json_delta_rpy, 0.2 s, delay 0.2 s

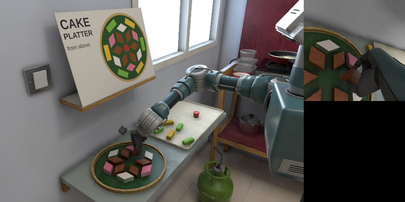R 577 -82 51, 0 0 -100, 70 -71 0, 18, tips 14 24 124, 15 68 125, 7 45 64, -10 42 58, -22 41 52. Base. Camera 238 673 666, 31 -85 -42, -94 -34 1

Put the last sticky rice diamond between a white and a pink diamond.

{"arm": {"position": {"x": 0.9, "y": -0.9, "z": -3.3}, "grip": 0.03}}
